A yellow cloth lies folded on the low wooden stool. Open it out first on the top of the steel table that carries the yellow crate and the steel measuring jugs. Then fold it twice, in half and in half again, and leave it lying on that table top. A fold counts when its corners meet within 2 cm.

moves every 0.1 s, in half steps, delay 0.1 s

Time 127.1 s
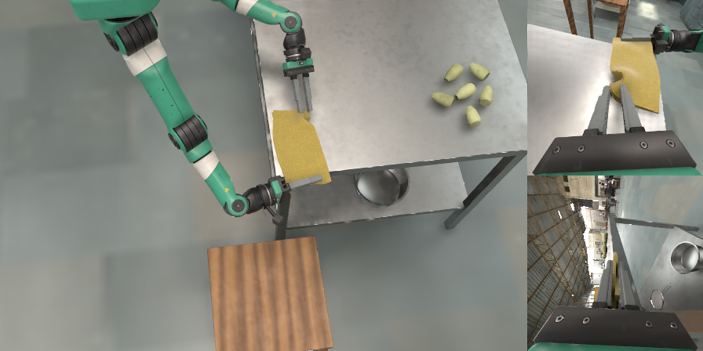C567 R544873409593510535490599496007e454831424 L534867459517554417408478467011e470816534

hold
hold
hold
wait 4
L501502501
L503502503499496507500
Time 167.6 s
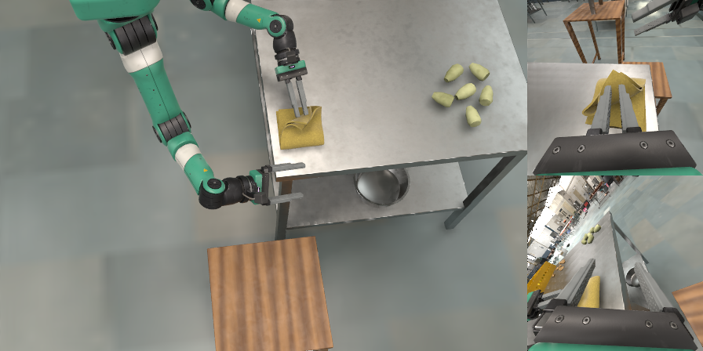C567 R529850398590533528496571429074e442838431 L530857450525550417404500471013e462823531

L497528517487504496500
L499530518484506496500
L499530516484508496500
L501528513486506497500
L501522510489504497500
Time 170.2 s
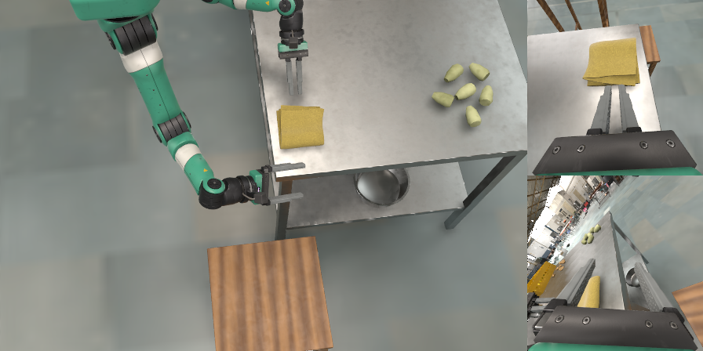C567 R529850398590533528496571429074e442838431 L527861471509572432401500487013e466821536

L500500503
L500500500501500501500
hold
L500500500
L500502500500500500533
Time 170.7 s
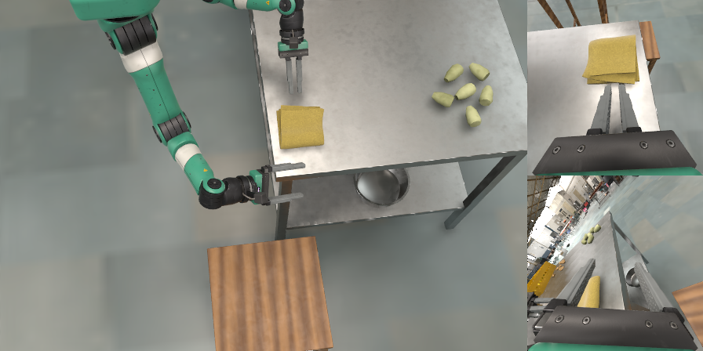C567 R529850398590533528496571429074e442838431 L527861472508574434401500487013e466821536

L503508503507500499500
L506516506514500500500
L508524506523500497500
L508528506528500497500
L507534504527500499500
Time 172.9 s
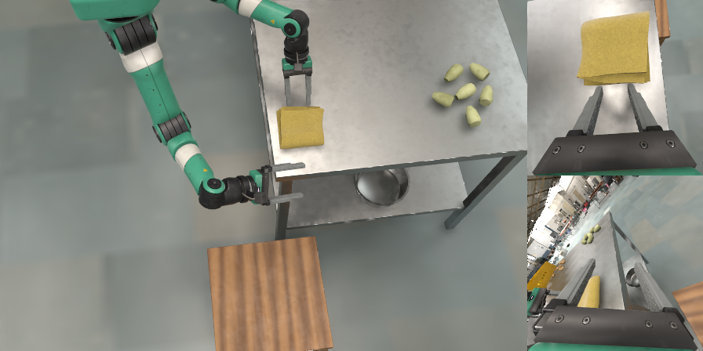C567 R529850398590533528496571429074e442838431 L529871467507588454401502487046e473806525

L501488482492500506500
L503486483492500503500
L501486484487500501500
L501484484486500500500
L501484484484500499500
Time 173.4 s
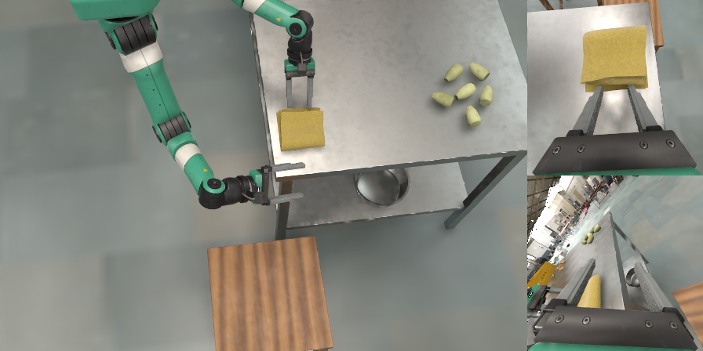C567 R529850398590533528496571429074e442838431 L530868463504585448401497488046e477798523

L501480484484500499500
L503480486483500497500
L501482487484500496500
L500484489486500497500
L500488492489500497500
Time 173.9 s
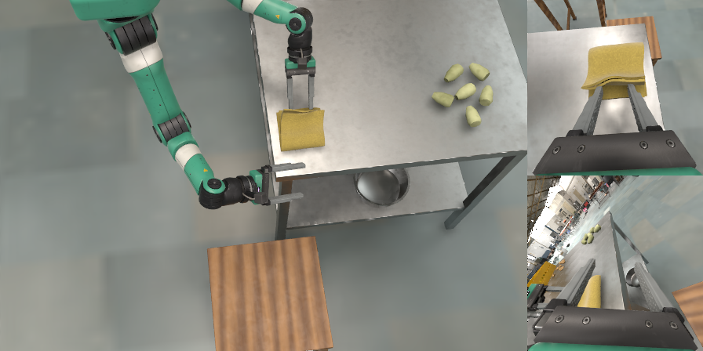C567 R529850398590533528496571429074e442838431 L530864459506578438401498488046e475805526

L500490494490500499500
L500494497
L500496497
L500498497
hold
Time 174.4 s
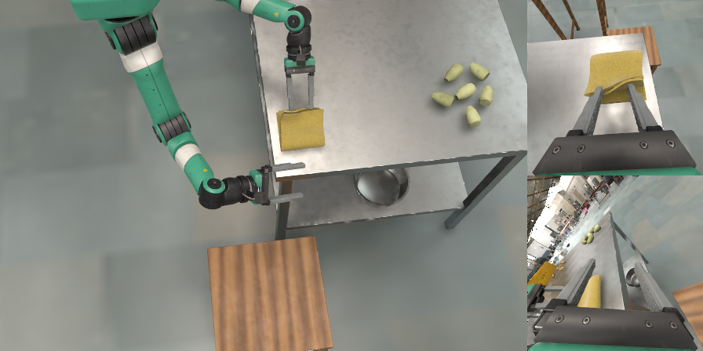C567 R529850398590533528496571429074e442838431 L530862458507574434401498488046e473808527

hold
hold
L499500501499492501500
L497502503499482504500
L494504506497472508500
L494502506496466510500
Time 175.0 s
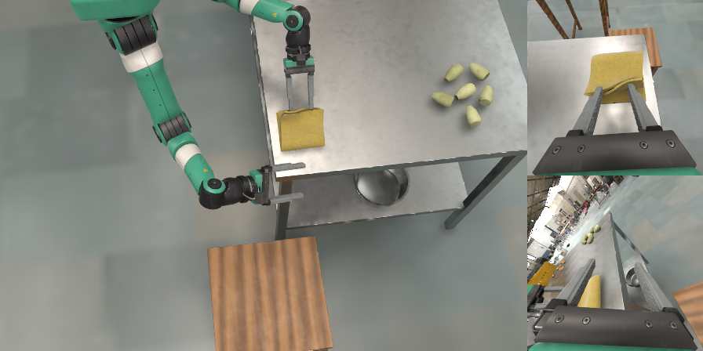C567 R529850398590533528496571429074e442838431 L530861458509574434401497484046e472810527

L494502508494464511500
L494504508494464511500
L493504507494462511500
L494504506496462513500
L494504506496466516500
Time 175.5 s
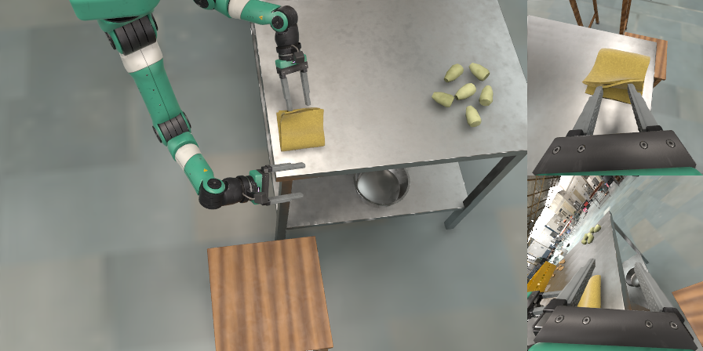C567 R529850398590533528496571429074e442838431 L529862460521573435410488458046e464821530

L496504504496472518500
L494504503493480524500
L494506500492486531500
L494506500489490537500
L494506500489492537500
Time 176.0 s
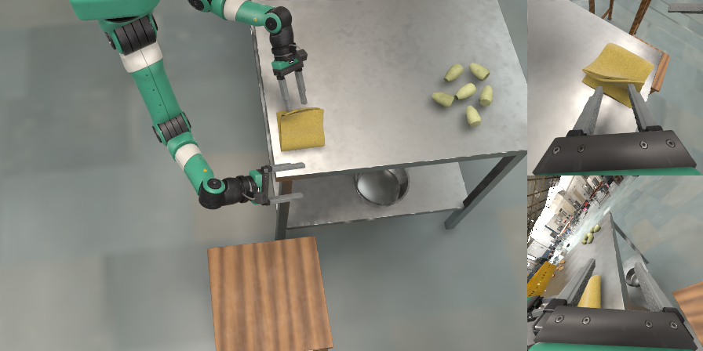C567 R529850398590533528496571429074e442838431 L527863460522574436424472441046e462822530

L494506500492494531500
L496504499494494525500
L497502500496496518500
L497502500496498513500
hold
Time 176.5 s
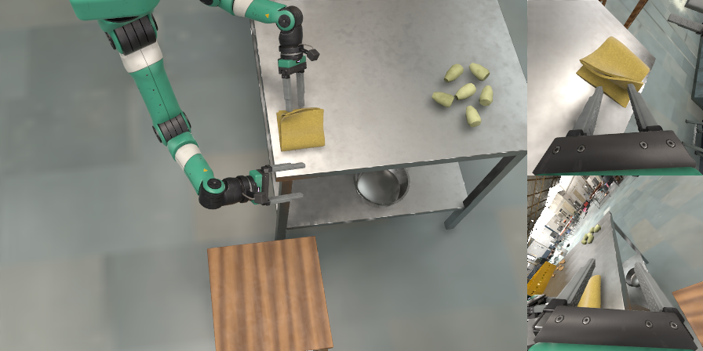C567 R529850398590533528496571429074e442838431 L526864460508573432437451440046e468816530

hold
hold
L500498497496498507496
L497498494492496511500
L497496494489496514500
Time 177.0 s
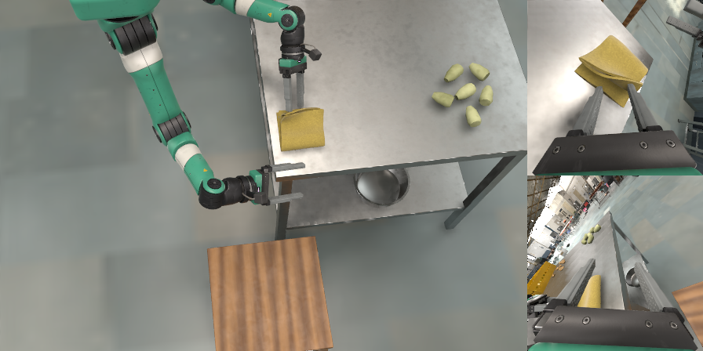C567 R529850398590533528496571429074e442838431 L526864460505571430439447441043e469816530

L497496494489496514500
L497496494490496513500
L497498497493498510500
hold
L500500500497500503500
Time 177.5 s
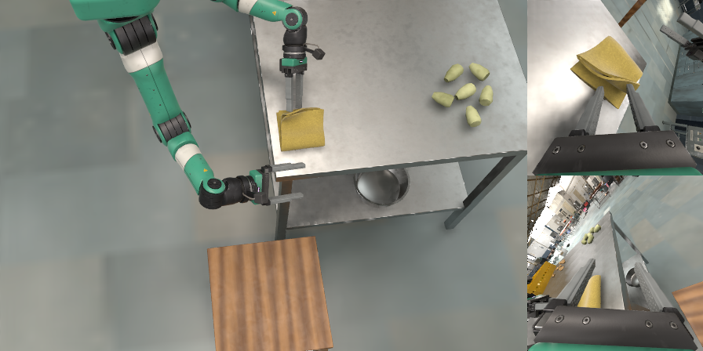C567 R529850398590533528496571429074e442838431 L525864459501566425446437444042e471814531

hold
hold
hold
B500499500
B500491500
B500480500
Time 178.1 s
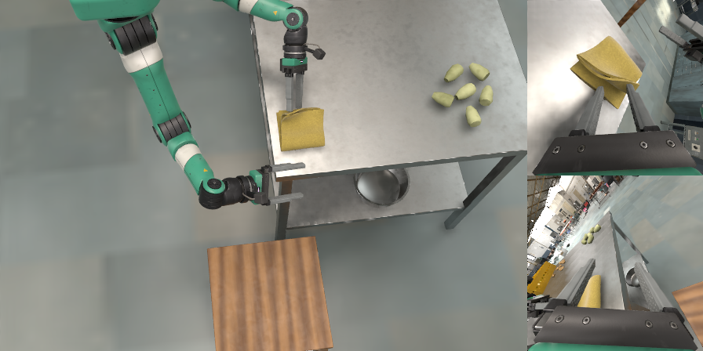C567 R529850398590533528496571430074e442838431 L525864459501565424447436445042e472813531

R500498494500500500500 B500475500
B500481500
hold
hold
hold
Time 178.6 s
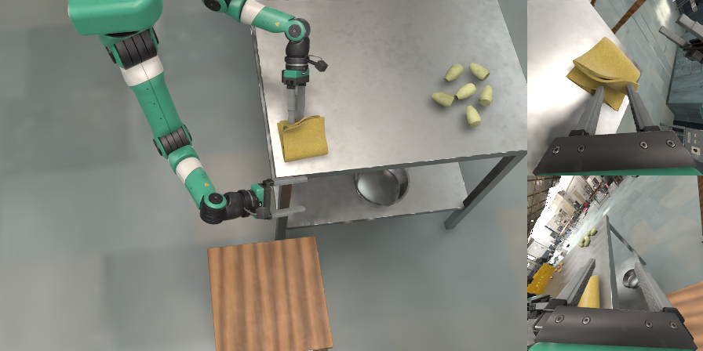C567 R530850389590533528496571430074e443838422 L527864450501565424447436445042e473813522

hold
R500498497
hold
hold
hold
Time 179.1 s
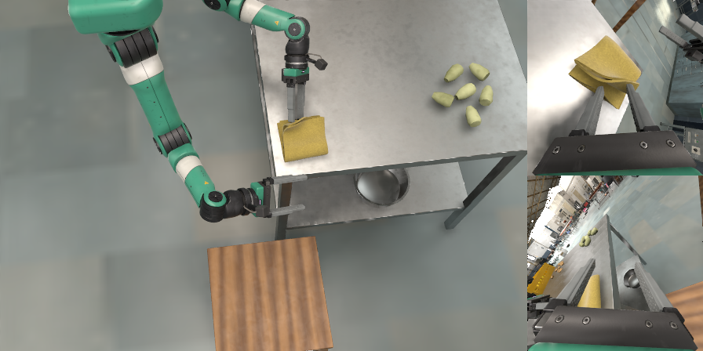C567 R530850390590533528496571430074e443838423 L526864451501565424447436445042e473813523

L499498499496494496490
L497496497492486494500
L496494496486478492500
L494492494482476490500
L494494492477488494500
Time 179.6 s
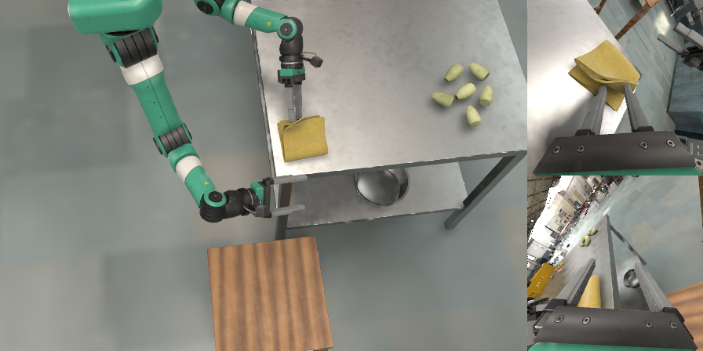C567 R530850390590533528496571430074e443838422 L526863450510561421449435443032e467820524

L496496490476504499500
L501500490477514503500
L503500492482516504500
L503498494486514503500
L500498497490510501500
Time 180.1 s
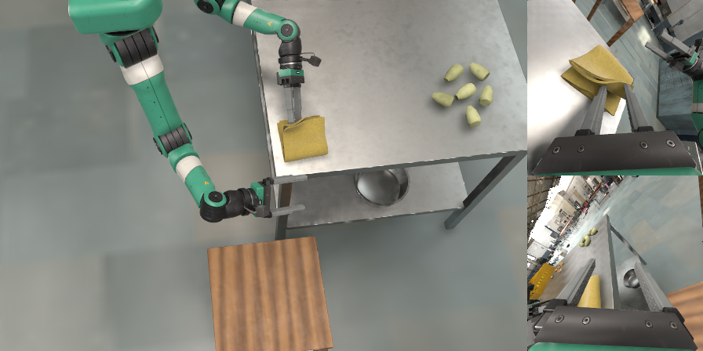C567 R530850390590533528496571430074e443838422 L526863448507547412447427456032e467821526

hold
L500500500
hold
hold
hold
B500498500
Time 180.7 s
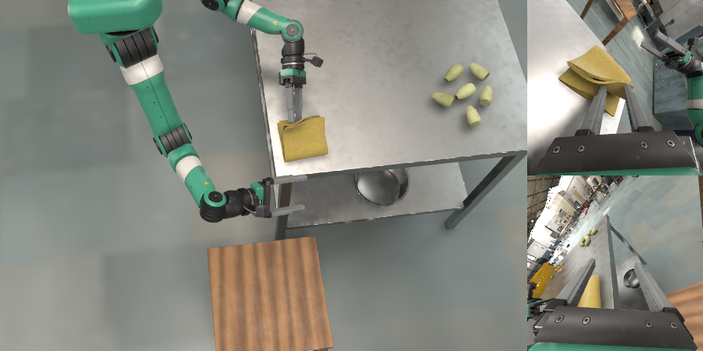C567 R530850390590533528496571430074e443838422 L526862448504544410446425461032e471817526

B500492500
B500488500
B500491500
hold
hold
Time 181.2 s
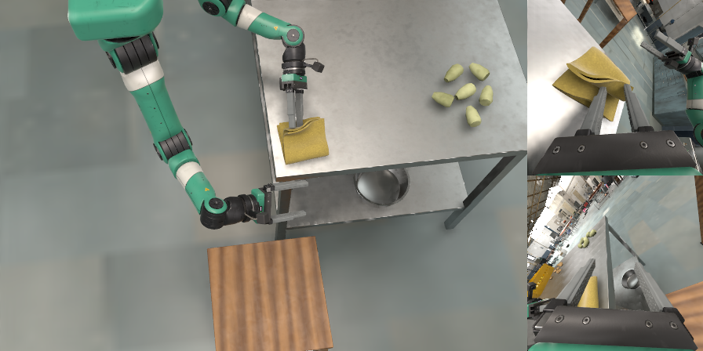C567 R531850385590533528496571429074e444838419 L526862443504544410446425461032e471817522

hold
hold
hold
hold
L500508500
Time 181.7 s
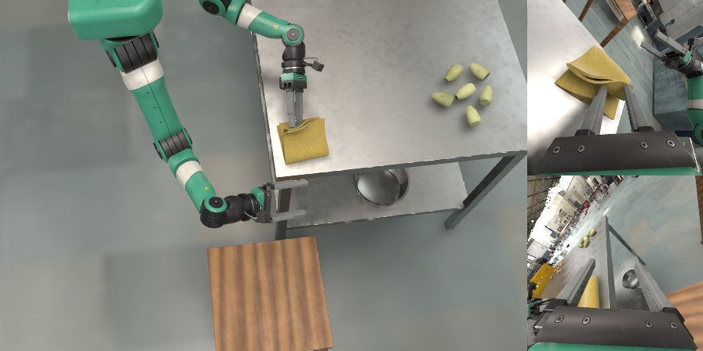C567 R530850386590533528496571430074e444838419 L526862444504545411446425461032e471817522

L500516500
L500518500
L500516500
hold
hold
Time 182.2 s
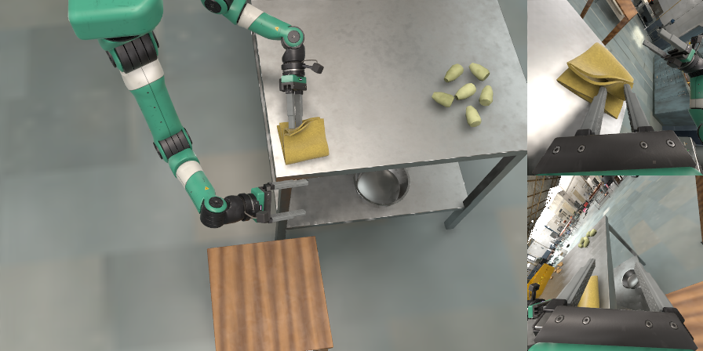C567 R530850386590533528496571430074e444838419 L526865444504544410446425461031e473815522

hold
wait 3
L497502514
L496502538
L493504558
L490504569
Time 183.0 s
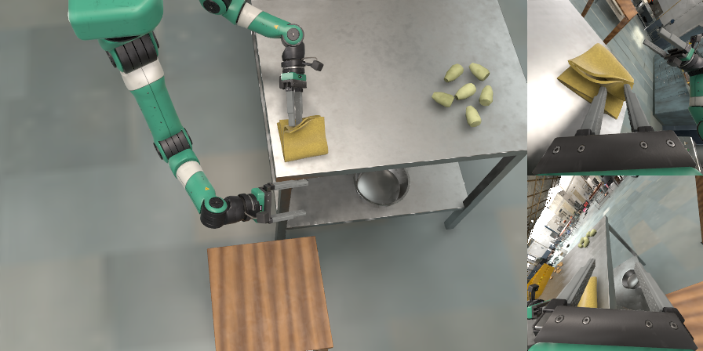C567 R531850386590533528496571430074e444838419 L526865447504544410446425461032e471817523

L493504558
L494504537
hold
hold
hold
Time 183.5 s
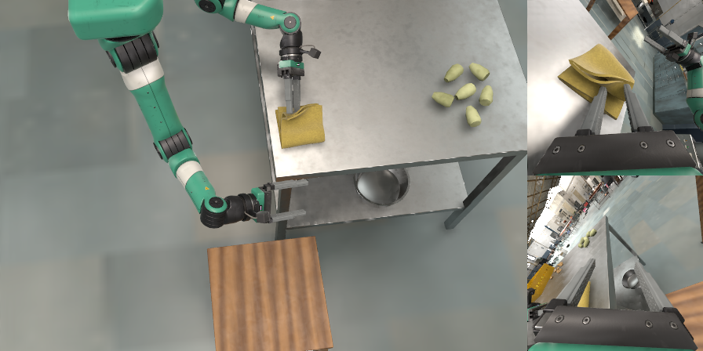C567 R531850386590533528496571430074e444838419 L525865456504544410446425461031e467824530

L497498500504506496500
L499494499508510489500
L499488496513516482500
L499482493517520477500
L501480490517520472500
L501482490514518469500
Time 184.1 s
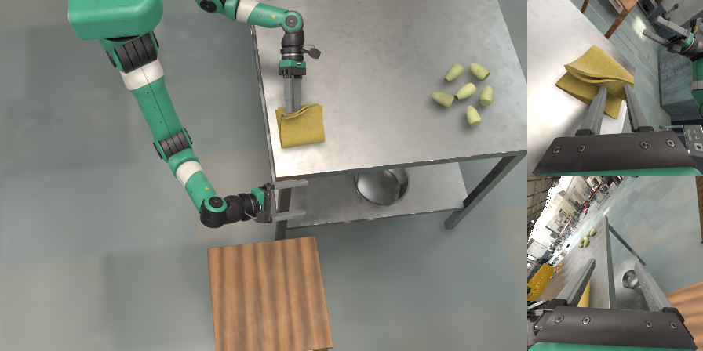C567 R530850386590533528496571430074e444838419 L525863456501551414434436461032e468822528

L500486489511516466500
L500488489510514465500
L501488487510514465500
L503488486508512463500
L503488486508512463500
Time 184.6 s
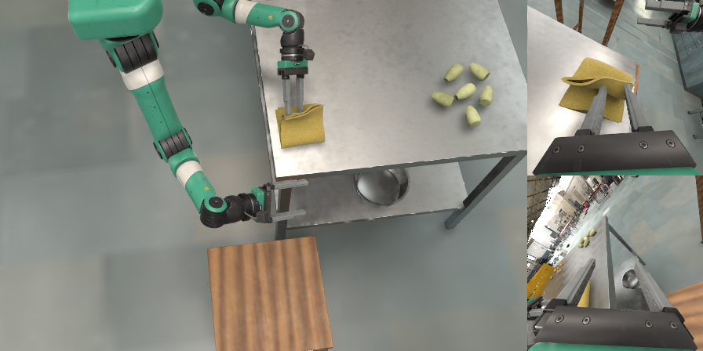C567 R530850386590533528496571430074e444838419 L525860453505558419417457465032e466823526

L501488484508512463500
L503484475504512465500
L504482467500510466500
L504482465494508472500
L503484469494506477500
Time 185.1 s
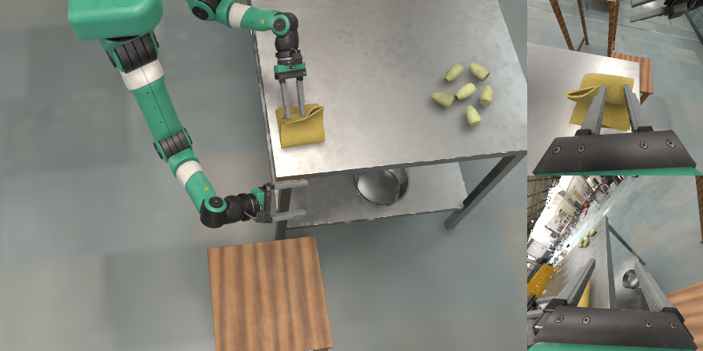C567 R530850386590533528496571430074e444838419 L526856448515559421405486472032e463825523

L503488475496504484500
L501492482497502489500
hold
L500498497
hold
